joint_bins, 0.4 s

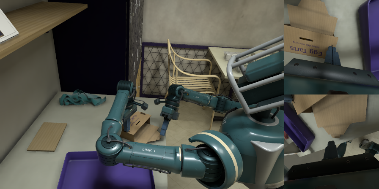R joints 68 9 -61 95 -91 87 55, 377 111 47, -24 52 -82, 34 -74 -58, 0. L joints 88 49 -75 96 -87 105 -108, 474 249 70, -4 -2 -100, -42 91 0, 1. Torso joints 251. Base. Camera -232 721 735, 69 -53 -49, -59 -80 4

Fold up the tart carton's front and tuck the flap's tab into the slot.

123 131 124 132 125 126 125 1 128 128 128 128 128 128 128 1 128 128 128 128
